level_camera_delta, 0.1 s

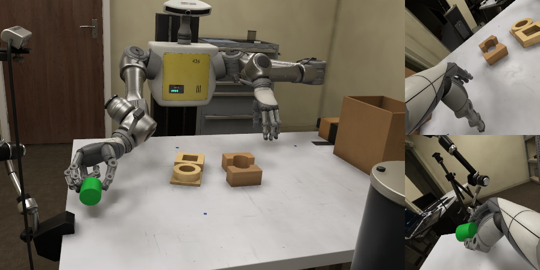R -224 379 742, 16 45 -88, -98 -3 -19, 38, tips 14 23 134, 26 75 135, 7 78 135, -11 47 60. L 226 377 1216, 0 100 0, -28 0 96, 104, tips 9 10 133, 25 -112 135, 6 -113 135, -11 -113 131. Camera 453, 2 32 95, 100 -6 0

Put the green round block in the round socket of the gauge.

R506488511508493511485t501521495i499491498m499489497r500499500 L500500500
